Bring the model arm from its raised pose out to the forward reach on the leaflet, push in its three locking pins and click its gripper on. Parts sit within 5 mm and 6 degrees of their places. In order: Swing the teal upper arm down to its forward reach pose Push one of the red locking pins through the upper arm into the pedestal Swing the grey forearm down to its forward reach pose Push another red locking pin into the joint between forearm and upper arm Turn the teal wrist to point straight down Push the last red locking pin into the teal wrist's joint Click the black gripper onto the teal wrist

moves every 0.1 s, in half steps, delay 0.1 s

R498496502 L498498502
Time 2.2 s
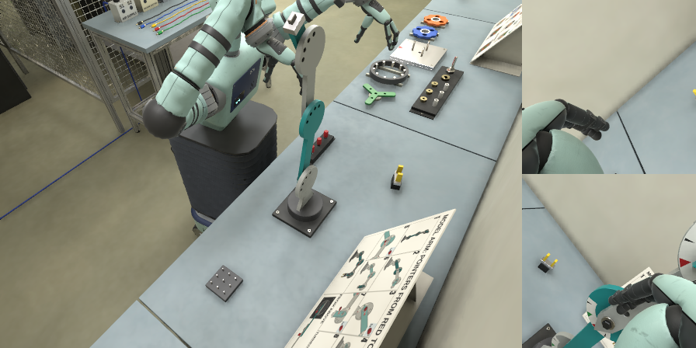C548 R508612420500600500587500451081t513490603i518589604m503589605e440610393 L575620477500600500413500549081t513510603i518411604m503410605e562606557

B498497498
B494490494
R494498501 L494494501 B488480488
B481470482
B476461477
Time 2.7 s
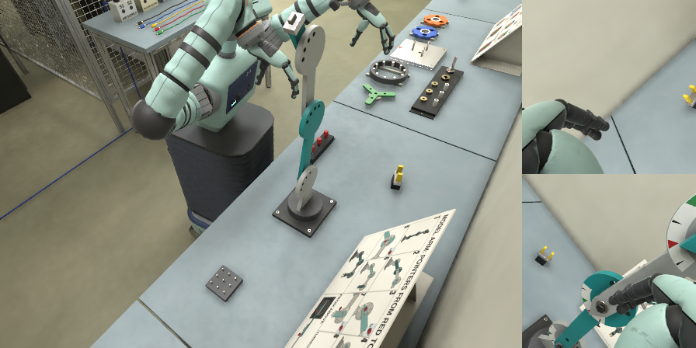C548 R500612417499600500586501448081t513490603i518589604m503589605e433610391 L569620471499600500414500552081t513510603i518411604m503410605e558606552

B472454473
B469450471
B467448469
B466447468
B467448468
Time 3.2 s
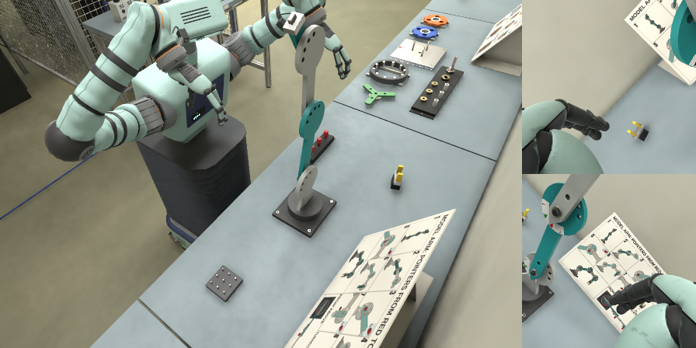C548 R459612396500600500579500439081t513490603i518589604m503589605e393610380 L533620443500600500421500561081t513510603i518411604m503410605e534606527

B469451470
B473457474
B477463478
L509500507 B482472483
B489481489
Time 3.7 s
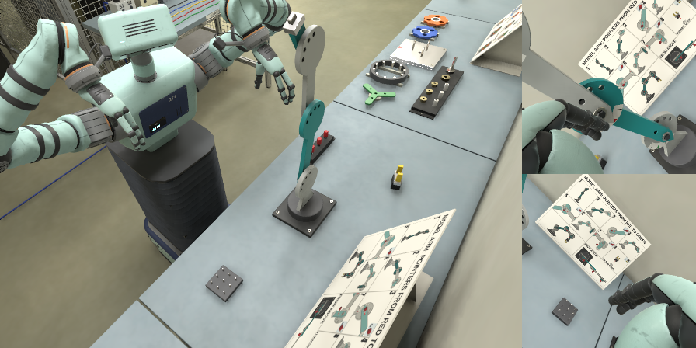C548 R420612383500600500573500431081t513490603i518589604m503589605e351610373 L498619422500600500427500568081t513510603i518411604m503410605e507606504

B495491495
hold
hold
hold
R492496501
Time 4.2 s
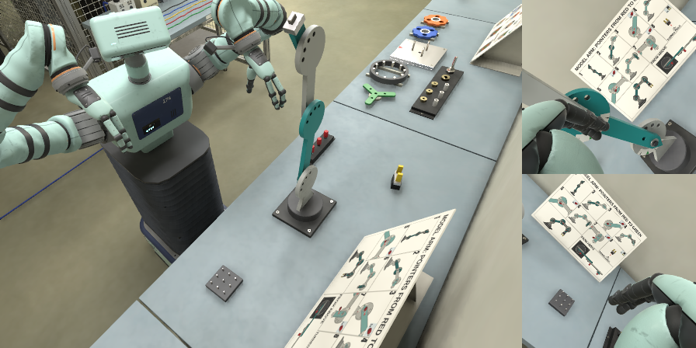C548 R416612382500600500572500430081t513490603i518589604m503589605e343610372 L495620420500600500428500569081t513510603i518411604m503410605e502607500

hold
hold
hold
hold
hold
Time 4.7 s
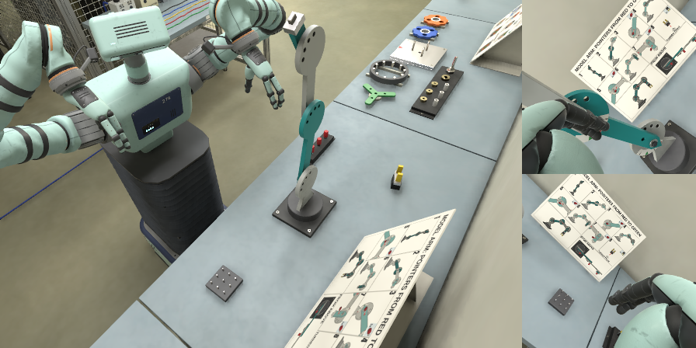C548 R415612381500600500572500430081t513490603i518589604m503589605e343610372 L494620419500600500428500569081t513510603i518411604m503410605e502606500

R502498504506502497500t500501501i500499501m500498500 L507504509500504500500t500499500i500501500m500502500
R504502504513506493500t500505501i500495501m500495500 L514514518500512502500t500493501i500507501m500507500
R509506505521508490500t500504501i500495501 L529528527502520504500t500489501i500512501m500512500
R515508508528510487500t500508501i500497500m500495500 L544540537501528506500t500485501i500514501m500512500
R517508508530510485500i500500499m500495500 L552548542501532508500t500487500i500512500m500512500
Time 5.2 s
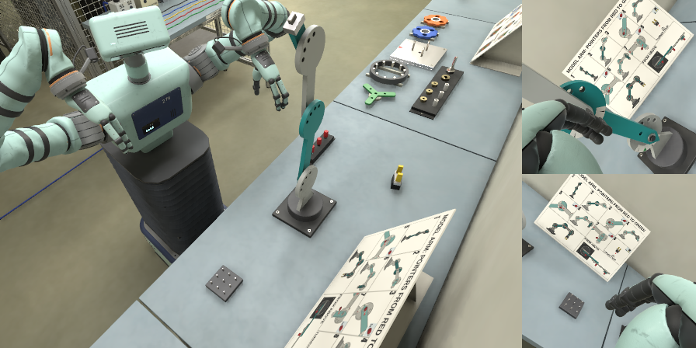C548 R417613382506599513569505428077t513494604i518581607m503585605e343612371 L499625424498600501437498577069t513502604i518421605m503419605e506611504

R515508508530510485500i500502499m500495500 L551550544501532506500t500488500i500511500m500512500
R511508507530512485500t500504500m500495500 L549552546501534506500t500488500i500511500m500512500
R511508505530512485500t500504500i500503498m500495500 L549552546499534506500t500493500i500507500
R513510506530510487500i500504498m500495500 L549552546500534504500t500491499i500505499m500502499
R513510508528510487500t500503500i500508498m500495500 L549554544500534504500t500500499i500503500m500502500
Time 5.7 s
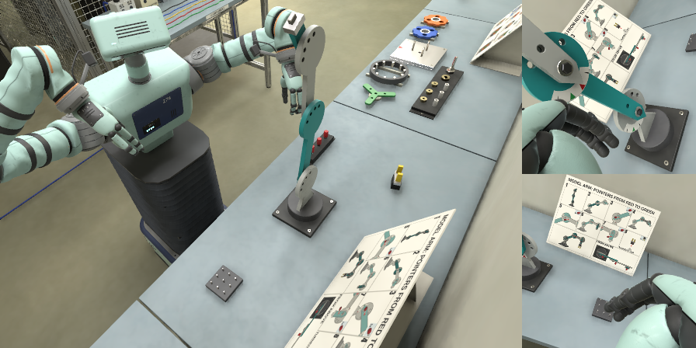C548 R422617385523588541562519424063t513502605i517579607m503577605e342620367 L515641437493600502468495595036t513484604i518437605m503436605e515631523

R515510508530510487500t500503500m500495500 L547554544498534502500t500499500i500501500m500502500
R517510508531510489500t500503500m500495500 L547554545498534500500t501489498i500509498m500505499
R519508508531512491500t500503500m500495500 L547554545498534500500t500499500i500502500m500502500
R521508508531512491500t500503500m500495500 L547556547498534500500t500495500i500504500m500502500
R523508509531512491500t500503500m500495500 L549558548498534498500t501486496i500509498m500506499
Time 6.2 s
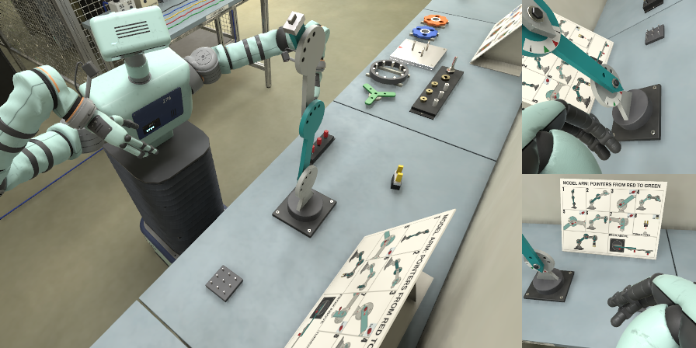C548 R428619387536572560557534425060t513506605i517587605m504570605e341625365 L527656448492600502497498600026t513479604i518442605m503439605e515640534

R525508511531512493500t500503500m500495500 L549560550496534496500t500502500i500498500m500501500
R525508511531512493500t500503500m500495500 L549562552497534494500t499506501
R523508511531512493500t500503500m500495500 L549562552497534494500
R523508511531512493500t500503500m500495500 L541562547499530494500
R525508511531512493500t500503500m500495500 L534562538499524494500
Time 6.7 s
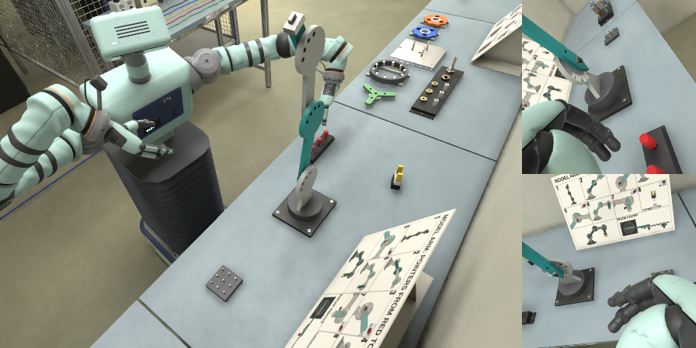C548 R436621391549546574551554433052t513510605i517587605m504561605e343632363 L543676463498600500532501595028t512481604i518440605m503440605e514651542

R529508513533512496500t500503500m500495500 L521560525499516494500
R533508514532512498500t500503500m500495500 L509556513500508496500
R533506514530512499500t500503500m500495500 L501548506
R532504516530514499500t500503500m500495500 L498538502
R534506516532514500500t500503500m500495500 L496524500
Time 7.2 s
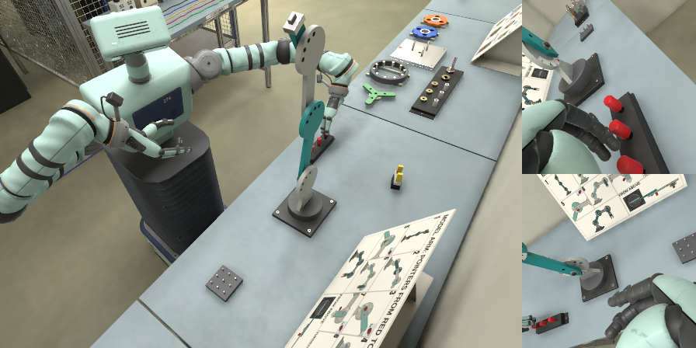C548 R445623394558524578545570445044t513514605i517587605m504555605e348637360 L546690466500600500539500592029t512481604i518440605m503440605e514657544

R532506516530514499500t500503500m500495500 L498512502
R527504513524510499500t500504500m500495500
R519500510516508500500t500504500 L496498500
R508498505508504499500t500504500 L496496500
Rt500504500
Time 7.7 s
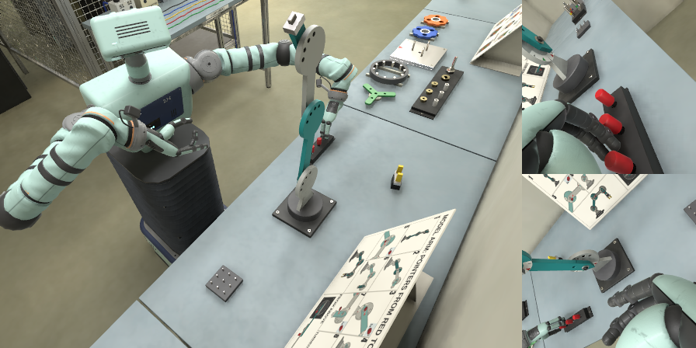C548 R453624397565507575540581458036t513519605i517587605m504548605e354642359 L546693466500600500539500592029t512481604i518440605m503440605e513659544

R496498500500500500500t500504500
Rt500505500
hold
Rt499504500
R496496502t499505500 L496496502
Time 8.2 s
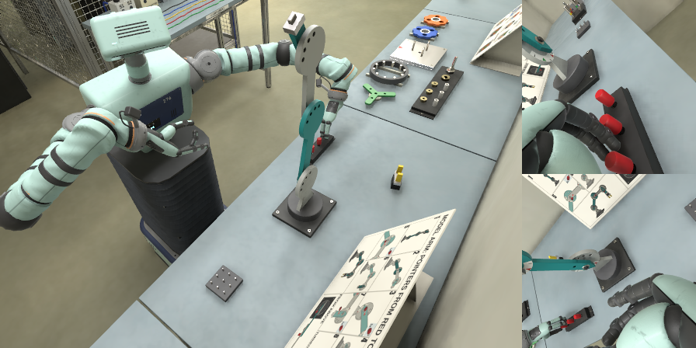C548 R453624397565506576540581458030t513525605i517587605m504547605e355642359 L546693466500600500539500592029t512481604i518440605m503440605e513659544

R496494502 L496494502
Rt500505500 L496494502
Rt501506498i500495502m500497499
Rt500502499i500499500m500499500
Rt500501500i500496500
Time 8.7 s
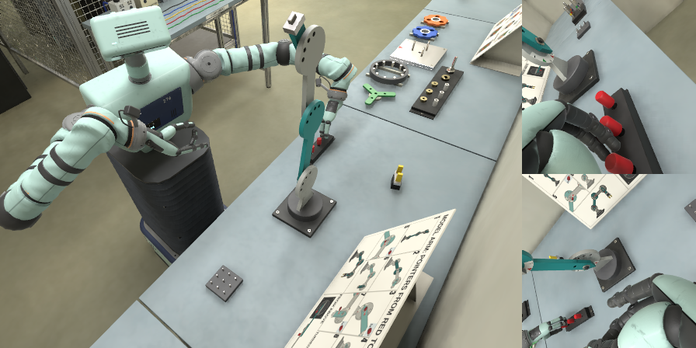C548 R453624397565506576540581458021t513532604i517584606m504546605e355642359 L546693466500600500539500592029t512481604i518440605m503440605e513659544

Ri500497500
Ri500496500m500501500
Ri500496500
hold
Ri500497500
Ri500497500
Ri500496500
hold
Ri500496500
hold
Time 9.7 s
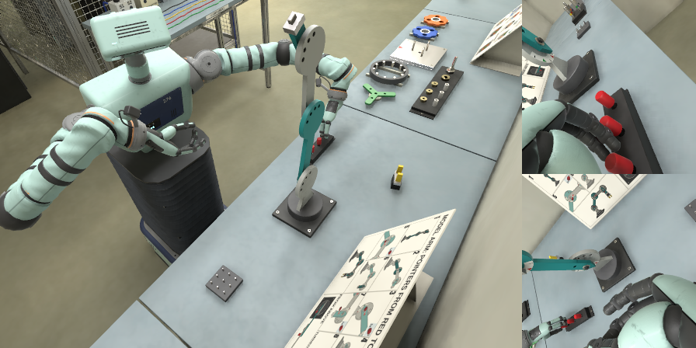C548 R453624397565506576540581458016t513532605i517573606m504547605e355642359 L546693466500600500539500592029t512481604i518440605m503440605e513659544

Ri500496500
Ri501496500
Ri501496500
Ri500496500
Ri500495500
Ri500495500
Ri500495500
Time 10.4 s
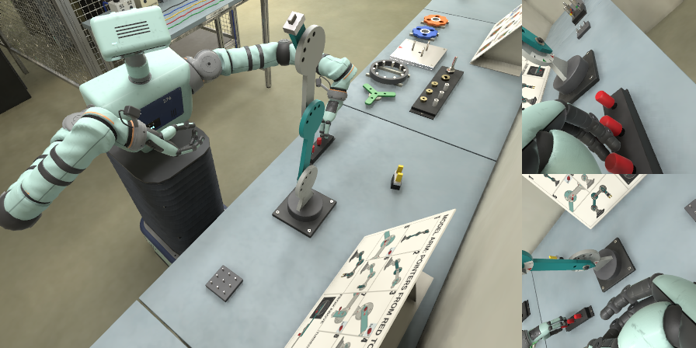C548 R453624397565506576540581458012t513532605i518566606m504547605e355642359 L546693466500600500539500592029t512481604i518440605m503440605e513659544

Ri500494500
Ri500494500
Ri500494500
Ri500494500
R500498502502502500500i500494500 L498498500t500495500i500504500m500504500
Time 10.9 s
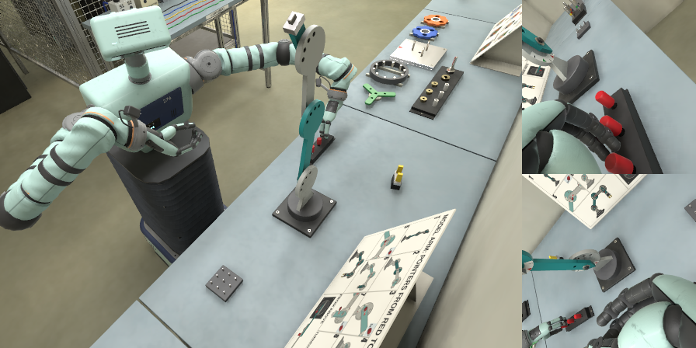C548 R453624397565506576540581458008t513532605i518558606m504547605e355642359 L546693466500600500539500592029t512481604i518440605m503440605e513659544

R508498505506506503500i500494500 L500502500
R519498510509510505500i500493500 L502502500t500495500i500504500m500504500
R534498518517516508500 Lt500496500i500504500m500504500
R544498523521520510500 Lt500496500i500504500m500504500
R550500524521522510500 Lt500496500i500504500m500504500
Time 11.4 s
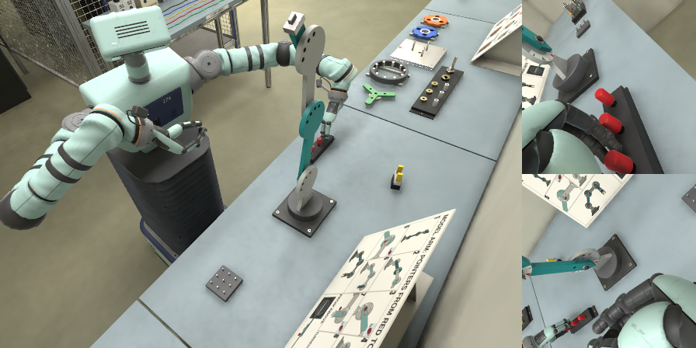C548 R458624399571503571534586462003t513532605i518548606m504547605e359641358 L546693466500600500539500592019t512476604i518445605m504445605e514659544

R552500524523524511500 Lt500496500i500504500m500504500
R552500524523526511500 Lt500496500i500501500m500504500
R554500524519528510500 L498498500500502500500t500501500i500499500m500504500
R555500526519528510500 Lm500504500
R555500526519530508500 L498492500m500504500
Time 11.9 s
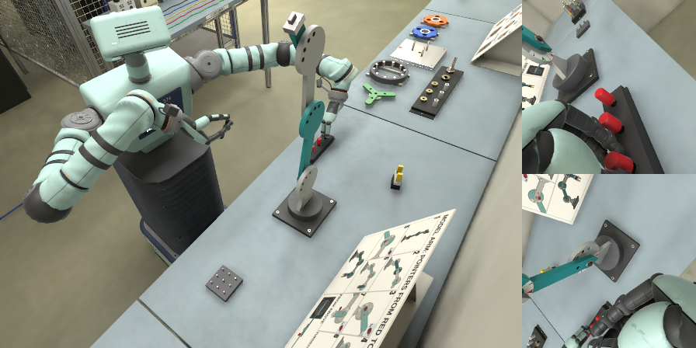C548 R474624405585499552517595475003t513532605i518547606m504547605e376637360 L546694466500600500540500592011t512473605i518447605m504451605e514659543

R557502526517530508500 L498484502
R559502527517532508500 L496474502t501494499i500503500m500500499
R559502527515532508500 L496466502t501490497i500506498m500500499
R559502527513532506500 L498466502
R559502527514534504500 L496470500t500494498
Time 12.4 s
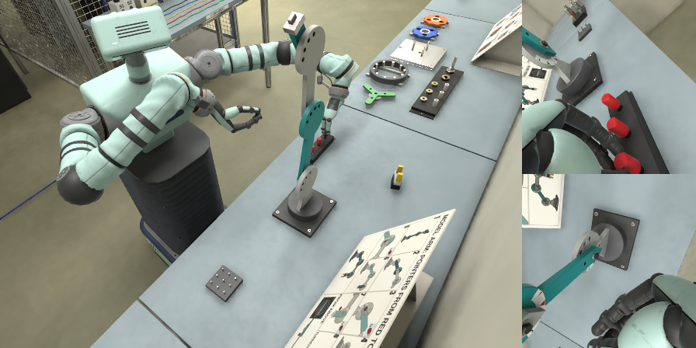C548 R492626411597500526503599489003t513532605i518547606m504547605e394632368 L546689466500600500540500592009t513472604i518447606m504454604e514657543

R559502529514534504500 L496478500t501496499
R559504529512534503500
R561504527510534501500 Lt502495499
R559504527510536499500
R557504528508534497500 Li499506499
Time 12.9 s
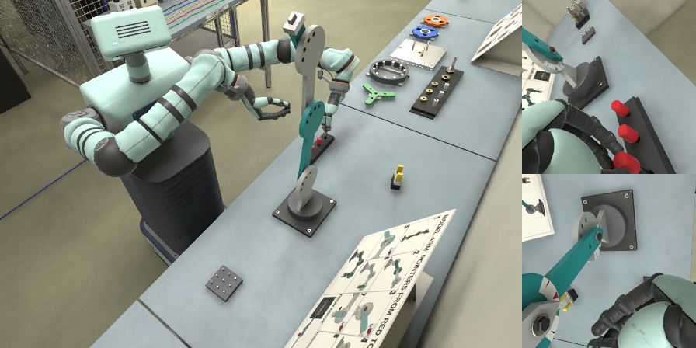C548 R510627418600502494498600501003t513532605i518547606m504547605e412626383 L546685466500600500540500592008t512471604i518447605m504454604e514656543

R555504526507532495500
R546504523507528495500 Lt501494498m500501500
R530502515504520496500
R515500508502512498500 Lt501493498i500507498
R504498502
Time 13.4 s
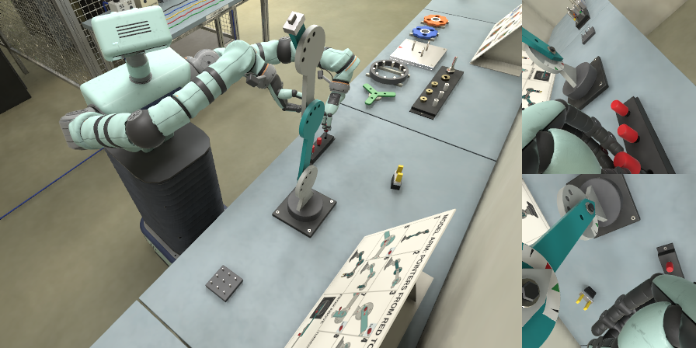C548 R525629424594501467502600508003t513532605i518547606m504547605e425623403 L546685466500600500540500592007t512471604i518447606m504455604e514656542

R498496500500502498500
hold
Lt502493498i499508497
L498498500500500502500m500501500
L500498500501500506500t502492498
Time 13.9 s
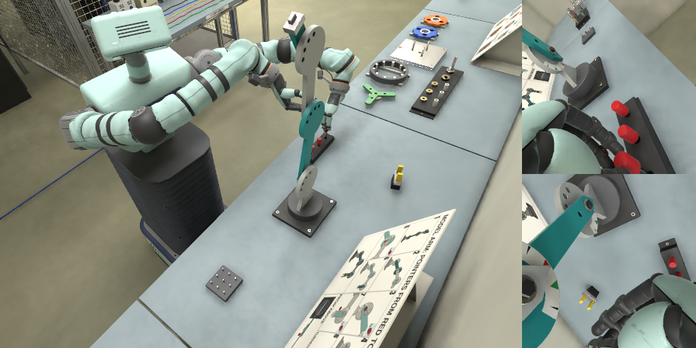C548 R526629424594500465503600508003t513532605i518547606m504547605e425623403 L546685466500600500540500592007t512471604i518447606m504455604e514656543

L500500498503500506500
L500502498501500506500
L500504500502500504500
L498506500t502491497
L496510500500498500500i499508497
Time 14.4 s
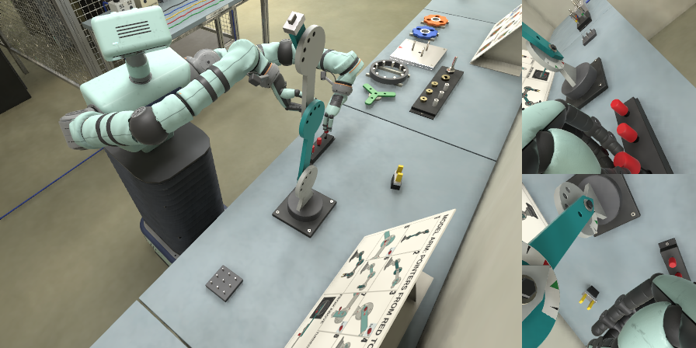C548 R526629424594500465503600508003t513532605i518547606m504547605e425623403 L547687466494600502540501592006t512471604i518448605m504456604e515657540

L496512500i499509497
L496512502500500500500
L498512502
L498508500
hold
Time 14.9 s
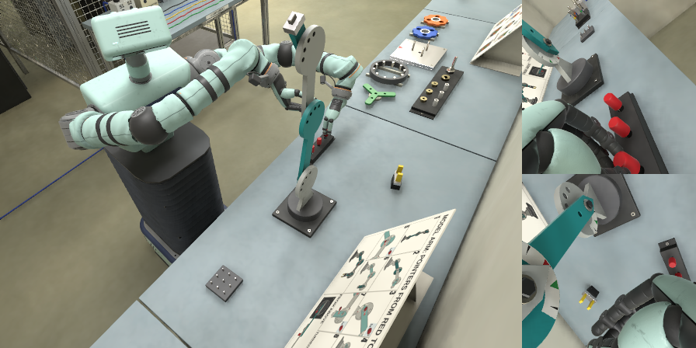C548 R526629424594500465503600508003t513532605i518547606m504547605e425623403 L547691466494600502539501592006t512470604i517447605m504456604e515659540

hold
Lt501493498i500508498
Lt501497499i500503499
Lt500501500i500499500
Lt500501500m500498500
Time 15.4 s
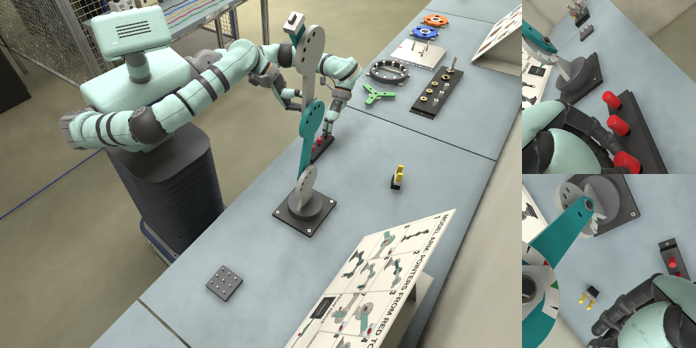C548 R526629424594500465503600508003t513532605i518547606m504547605e425623403 L547691466494600502539501592006t512470604i518447605m504456604e515659540

Lt500502500i500498500m500497500
Lt500502500i500498500m500497500
Lt500505500i500495500m500493500
Lt500508500i500493500m500488501
Li500496500m500489501
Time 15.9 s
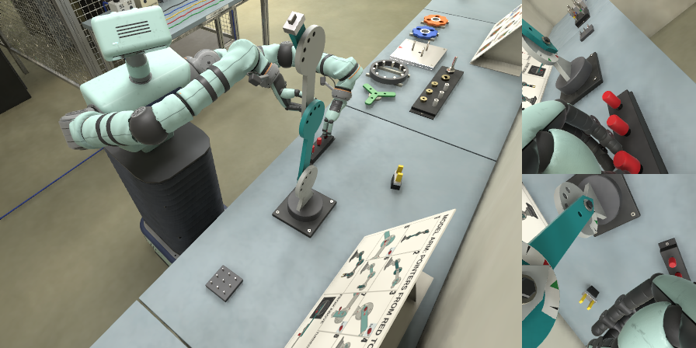C548 R526629424594500465503600508003t513532605i518547606m504547605e425623403 L547691466494600502539501592014t512474604i518443605m504452604e515659540

Lt501505501i500499500m500492501
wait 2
Lt500501500
hold
L496498502
L494500501498500496500
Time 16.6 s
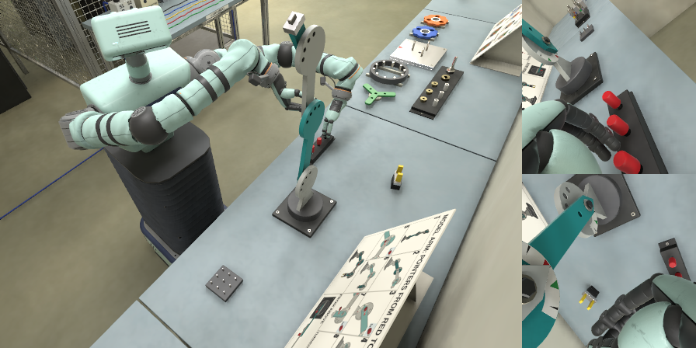C548 R526629424594500465503600508003t513532605i518547606m504547605e425623403 L547691466494600502539501592029t513481605i518440605m503440605e515659540

L490504501499500494500
L490506503499500492500
L490504503497500492500
L492502501
hold
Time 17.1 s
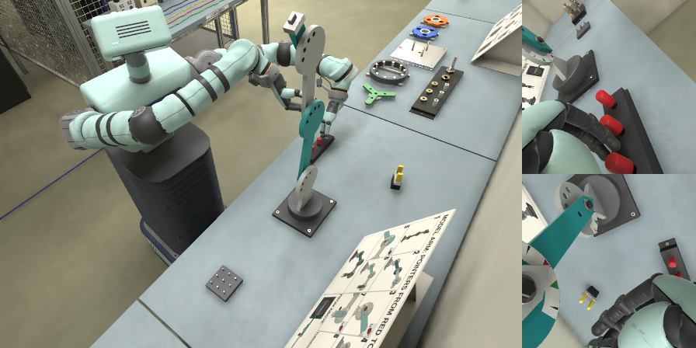C548 R526629424594500465503600508003t513532605i518547606m504547605e425623403 L546693466500600500539500592029t513482605i518440605m503440605e513659544

R496498500
hold
Lt500497500i500503500m500502500
R501496492 L498494502500500498500t500494500i500505500m500505500
R508494483 Li500506500m500505500
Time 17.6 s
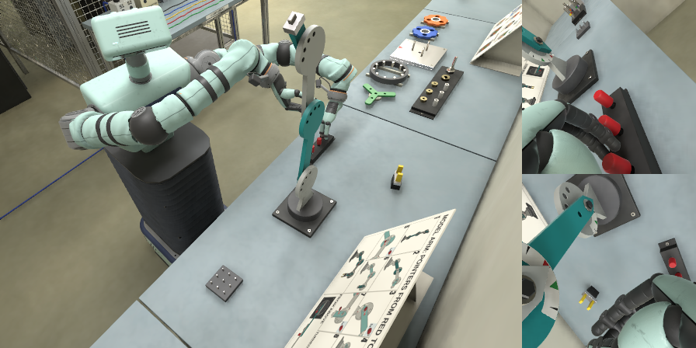C548 R526629424594500465503600508003t513532605i518547606m504547605e425624403 L545694466500600500539500592027t513480605i518441605m503441605e513659544

R515492472 Lt500495500i500506500m500505500
R519492460 Lt500495500i500506500m500505500
R503486456504500498500 Lt500495500i500506500m500505500
R479478453508502497500 Lt500495500i500506500m500505500
R461474449513504495500 Lt500500499i500501500m500505500
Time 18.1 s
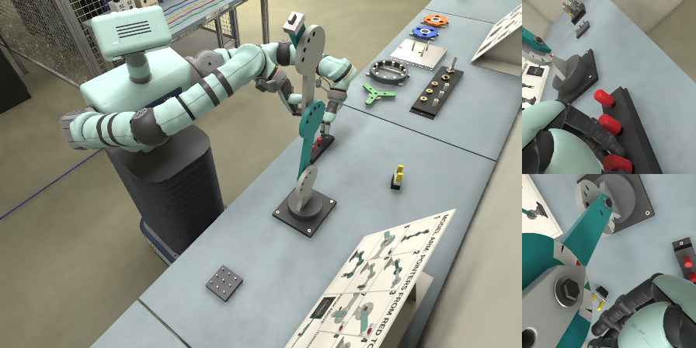C548 R530628415594500465503599510003t513532605i518547606m504547605e425624402 L546693466500600500539500592013t513474605i518449606m503448605e513659544

R453472438515506494500i500498499 Lt500498499i500504499m500501500
R447476432517506492500t502499500e466514442 Lt500494498i500507497m500502498
R447484430517508492500i501496498e466522444 Lt501490498i499510497m500503498
R449492432517508494500i501495498 Lt501488497i499510497m500504498
R449498436517506494500i501495498 L498494500
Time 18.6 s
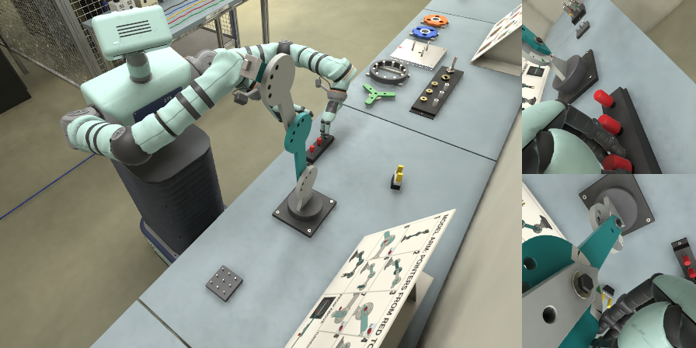C548 R519622401592500462510597524004t513532604i517550606m504547605e416626387 L546693466500600500539500592010t513472604i518450606m503450605e513659544

R449504436515506492500t499500500i501495499 L498488500
R449512434515508492500 L496480500
R449518436517508494500i500494498 L496468500
R452522440517506494500 L496462498
R463520454513504493500i500494498 L496468498
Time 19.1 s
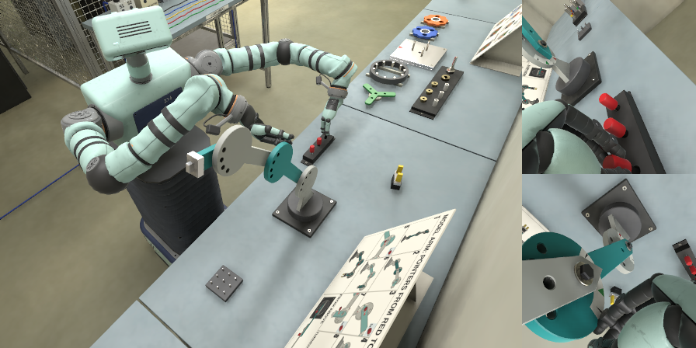C548 R505626383590500456519590539003t512532604i518548605m504547605e401637371 L546689466500600500539500592009t512472605i518450606m503450605e514657544

R473514467507504495500 L496474500
R484508480 L496484502
R493502491502502500500
Ri500499500
hold
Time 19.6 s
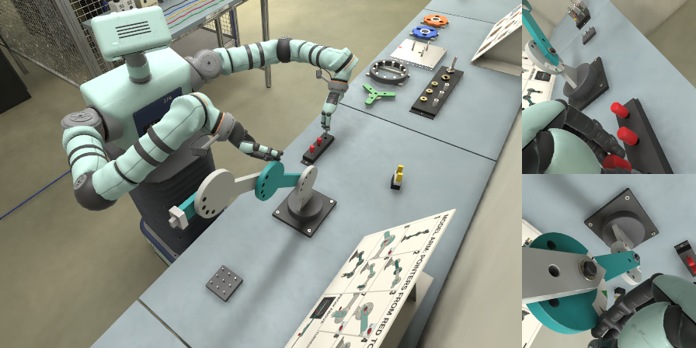C548 R501629378589500454522587543002t512532604i518544604m504547605e398640368 L546685466501600500539500592009t512472605i518450606m503450605e514656543

hold
Ri500501500
Ri500501501 L496496498
Ri500502501
hold
R496498498i500502500
hold
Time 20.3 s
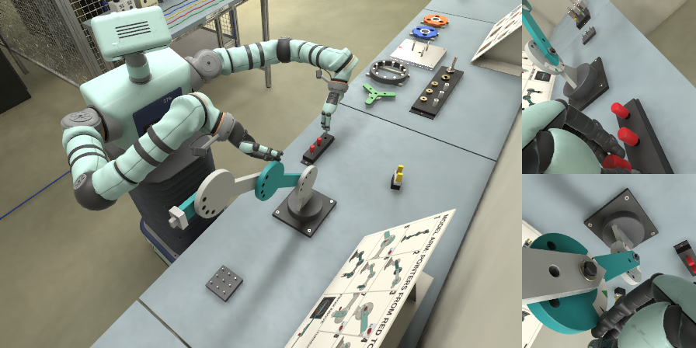C548 R501629378589500454522587543002t512532604i517545605m504547605e398640368 L545685466501600500539500592009t512472605i518450606m503450605e514656543

Ri501503501
L496492498
R494500497 L493486493498500496500
R495502493 L488480485495502491500
R493504491502500498500i500503501 L479474473492502483500
R491504489 L470472462487502476500
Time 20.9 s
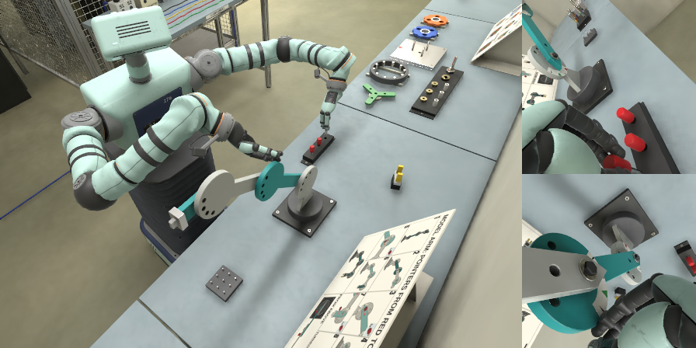C548 R501629377589500454523587543002t512532604i518546605m504547605e397640368 L544682464505600497540500592009t512472605i518451606m503450605e514655543

R491504491502502500500 L465476456483504472500
R495504493i501503500 L463478452481504470500
L463480452481504470500
L463482452483504472500
L461484453483504470500
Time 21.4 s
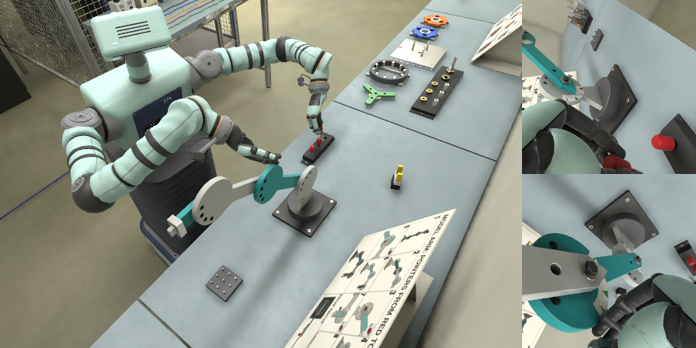C548 R500630376588500453523587544003t512532604i518546605m504547605e396641367 L536676451532593481543503590009t512472605i518451606m503450605e513656545

R496500498 L459486453481504470500
L457486453481504470500
Ri501504502 L457488453483504470500
L457490453483504470500
L457488453483504470500e506540462
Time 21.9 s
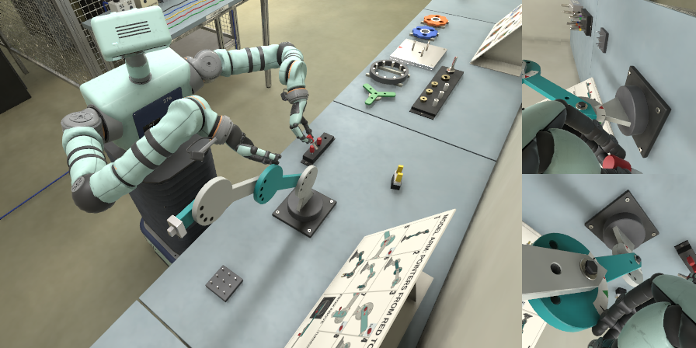C548 R500630376588500453523587544003t512532604i518547606m504547605e396641367 L525673436558573465548504588009t512472605i518451606m503450605e515662540

L457490453483504470500
L457492453481504470500
L455492455483504470500t503489496
L453492455483504470500
L453494455483504468500
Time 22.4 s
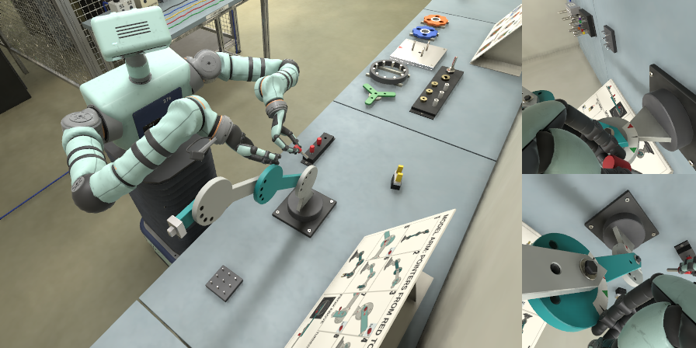C548 R500630376588500453523587544003t512532604i518547606m504547605e396641367 L514670422574547452552504585008t513471604i518451606m503450605e515674527

Ri500503500 L453494455483504468500
L453494453481504468500
L453494453481504468500
Ri501503501 L453494455483506468500t500489497
L462494458485506472500
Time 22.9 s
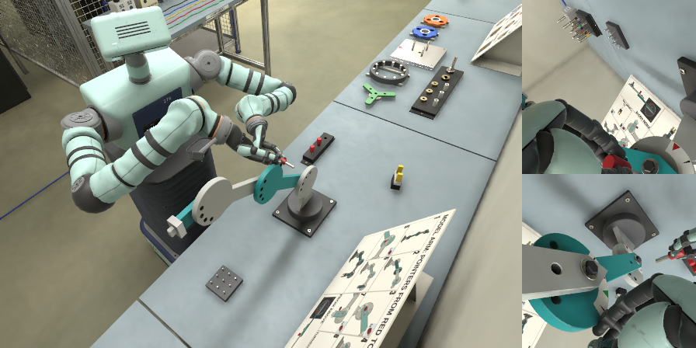C548 R500630376588500453523587544003t512532604i518547605m504547605e396641367 L502668409582515444556501583008t514471604i518451606m503450605e510687512

L480494460488504479500
L498496464492502485500
L509498475
L509498487
hold
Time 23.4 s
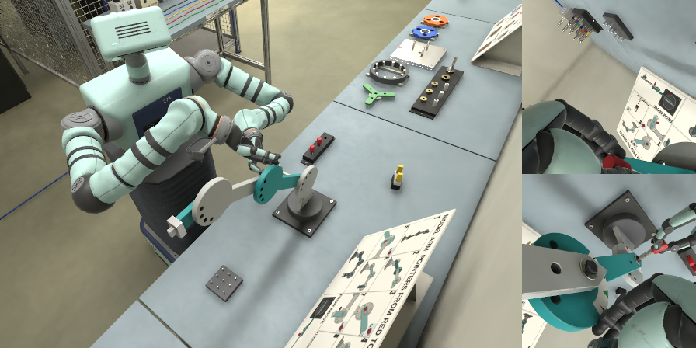C548 R500630376588500453523587544003t512532604i518547605m504547605e396641367 L501667401582502442558500582008t513471605i518451606m503450605e508690506

Ri500502501
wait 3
Ri501502501
L500498498
hold
L498498500
hold
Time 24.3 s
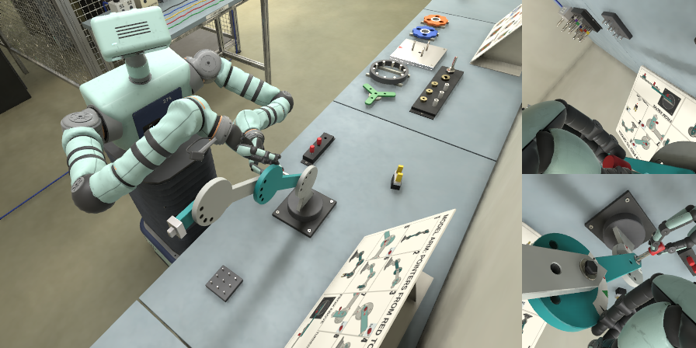C548 R499630376588500453523587544003t512532604i518547606m504547605e396641367 L502667401581502442558500582008t513471605i518451606m503450605e508689506

hold
Ri500502500 L500498498500502500500
L505498494500504500500
L511496487500504500500
Ri501502500 L518496482
L522498480
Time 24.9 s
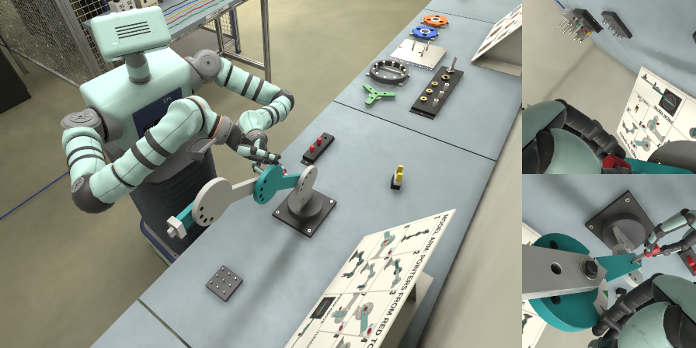C548 R500630376588500453523587544003t512532604i517547605m504547605e396641367 L504667399580502440560500580008t513471605i518451606m503450605e509688507

L524498481
L520496482
L514496485
L507496493
hold
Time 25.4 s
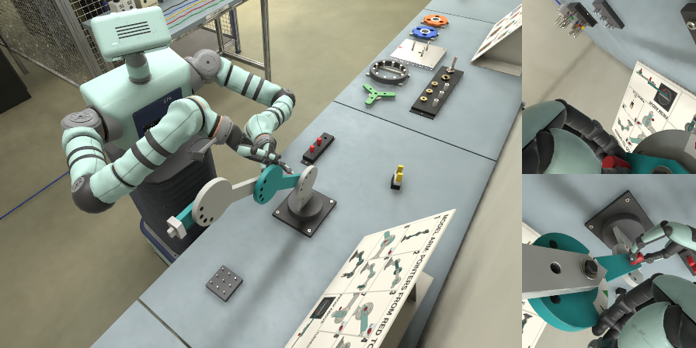C548 R500630376588500453523587544003t512532604i518547605m504547605e396641367 L509668394580502440560500580008t513472605i518452606m503450605e510686505

Ri500502501
hold
R496500502 Lt500492498i499506498
R489494511 Lt500497499i500502499m500501499
R475488521502500498500 Lt500501500i500499500m500499500
R453482525507500493500i500499500 Lt500501500i500498500m500498500
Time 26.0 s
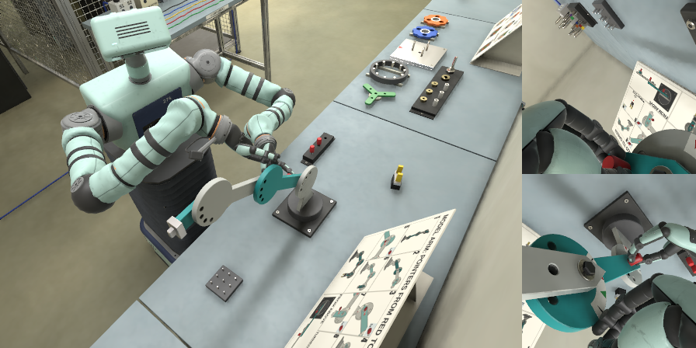C548 R499629377588500453523587544004t512532604i518548606m504547605e396640367 L510668394580502440560500580009t513472605i518452606m503451605e510686505

R436480517513500489500 Lt500501500i500498500m500497500
R430478492520500484500 L496496502t500502500i500497500m500497500
R433480468525500479500 L491496505t500505500i500493500m500494501
R439480453528500479500 L483498512502500502500t500508500i500489500m500492501
R445480448530500479500 L475498521t500506499i500492499
